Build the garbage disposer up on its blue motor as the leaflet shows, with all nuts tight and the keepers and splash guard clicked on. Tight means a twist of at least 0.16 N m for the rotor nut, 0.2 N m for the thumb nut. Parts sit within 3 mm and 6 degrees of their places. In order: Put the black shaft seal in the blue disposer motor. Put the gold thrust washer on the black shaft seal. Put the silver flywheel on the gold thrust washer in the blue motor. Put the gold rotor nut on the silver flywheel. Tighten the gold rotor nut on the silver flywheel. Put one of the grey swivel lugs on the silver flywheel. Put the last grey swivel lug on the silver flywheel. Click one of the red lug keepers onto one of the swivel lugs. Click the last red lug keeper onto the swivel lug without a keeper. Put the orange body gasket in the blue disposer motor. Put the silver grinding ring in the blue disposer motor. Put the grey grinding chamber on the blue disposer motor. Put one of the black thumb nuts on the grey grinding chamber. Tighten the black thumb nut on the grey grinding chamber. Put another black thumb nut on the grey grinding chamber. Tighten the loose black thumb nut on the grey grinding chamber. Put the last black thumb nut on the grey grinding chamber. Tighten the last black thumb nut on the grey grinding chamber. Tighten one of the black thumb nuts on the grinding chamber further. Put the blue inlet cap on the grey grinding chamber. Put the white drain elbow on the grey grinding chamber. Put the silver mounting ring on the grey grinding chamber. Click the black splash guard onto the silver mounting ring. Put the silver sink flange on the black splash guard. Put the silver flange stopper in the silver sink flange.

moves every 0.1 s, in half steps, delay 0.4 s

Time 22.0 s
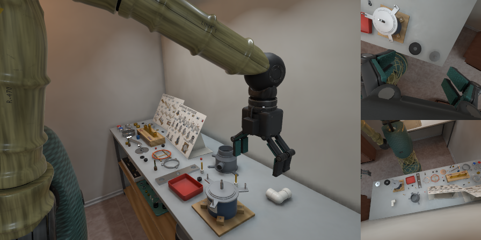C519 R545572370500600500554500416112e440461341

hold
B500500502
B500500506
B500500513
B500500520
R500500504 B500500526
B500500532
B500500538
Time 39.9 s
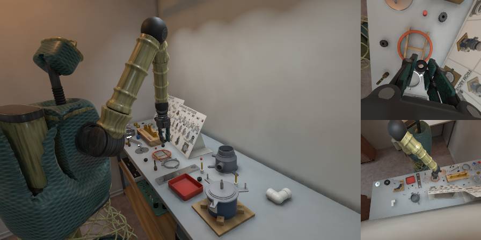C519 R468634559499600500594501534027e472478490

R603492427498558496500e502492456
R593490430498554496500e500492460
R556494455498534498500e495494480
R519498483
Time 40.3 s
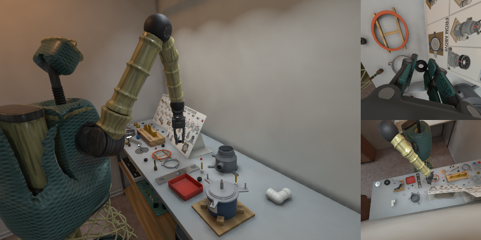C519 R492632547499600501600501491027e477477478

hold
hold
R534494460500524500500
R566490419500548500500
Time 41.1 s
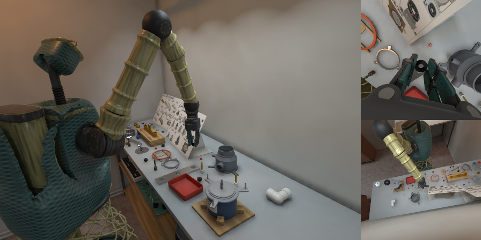C519 R512630528500600500587500450027e476475467

R551478385498558500500e467482482
R542478382498558500500e451476522
R531474384496556498500e442474551
R520470383496558498500e445478565
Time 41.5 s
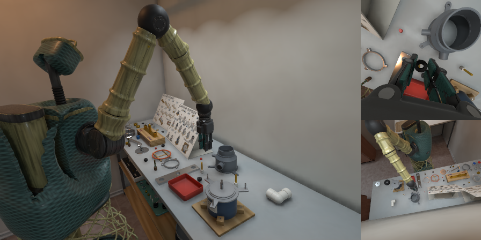C519 R526626505500600501558501418027e474472454

R512470381498558500500e451484574
R506472382498556500500e462492582
R498472380498556500500e472502589
R492472378498558500500e487512597
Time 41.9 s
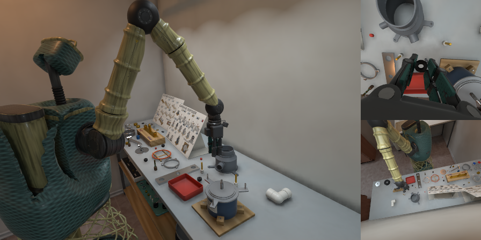C519 R533622483500600501523501403027e466469457

R488472376498558500500e507524600
R488478380496556500500e521524567
R491496402496548500500e533518522
R490514424498536500500e538516498
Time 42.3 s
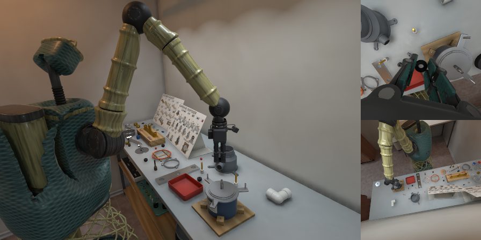C519 R533615453500600501475501403027e457467477

R494524456498520500500
R495526484498508500500
R498516496
hold
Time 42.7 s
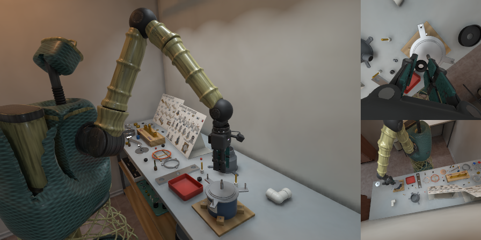C519 R531613434500600501445501416027e461470484

hold
hold
hold
R498508500
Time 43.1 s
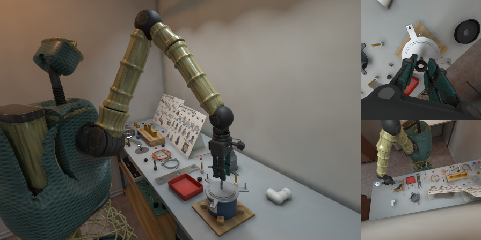C519 R531617430500600500440500420027e467472482

R496520500
R498530500
R500532502
R500534502
R498536500
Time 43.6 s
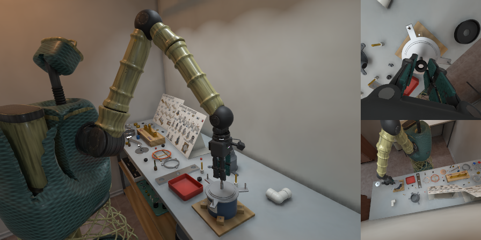C519 R531618429500600500440500420027e467472482

R498530500
R500528500
R498516502
R498508502
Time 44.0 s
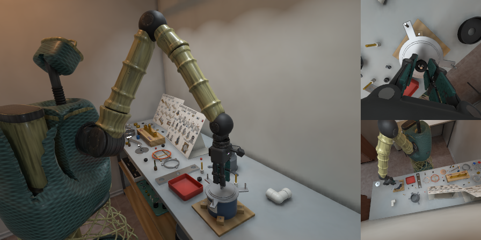C519 R531626430500600500440500420027e473475477

hold
hold
hold
hold
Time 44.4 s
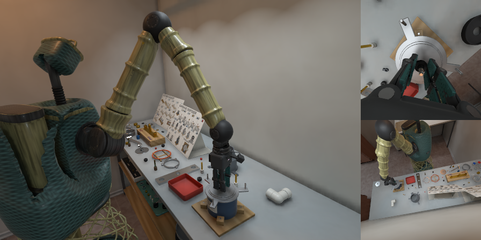C519 R531631430500600500440500420027e476476475

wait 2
R500500498
R500500496
R500500498
R502500500
R500498504
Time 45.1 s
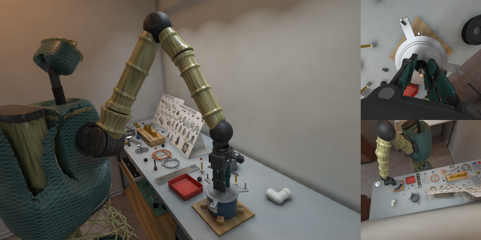C519 R531631430500600500440500420027e476476475

hold
R498498504
R496498504
R496498502
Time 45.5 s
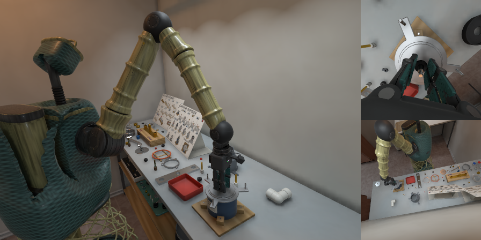C519 R531631429500600500440500420027e477476475

R496500498
hold
R498498498
hold
